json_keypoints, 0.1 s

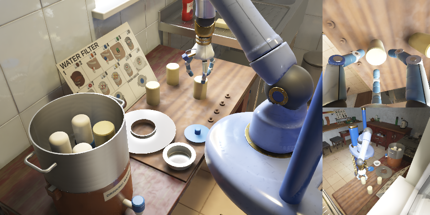R 482 -226 115, 0 0 -100, 77 -64 0, 63, tips 0 -39 147, 34 20 147, -34 20 147. Base. Camera -148 672 805, 54 -57 -62, -73 -68 -1
{"arm": {"points": [482.1, -225.3, 234.8, 450.3, -199.2, 114.7, 514.0, -252.2, 114.9], "thumb": [0.0, -39.4, 146.8], "index": [34.2, 20.1, 146.8], "middle": [-33.8, 20.1, 146.6]}, "base": [0.0, 0.0, 0.000]}

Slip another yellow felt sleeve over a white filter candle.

{"arm": {"points": [481.1, -226.3, 231.0, 448.4, -199.5, 110.9, 513.9, -254.0, 111.1], "thumb": [0.0, -40.5, 146.8], "index": [35.5, 20.7, 146.8], "middle": [-35.1, 20.7, 146.6]}, "base": [0.0, 0.1, 0.000]}
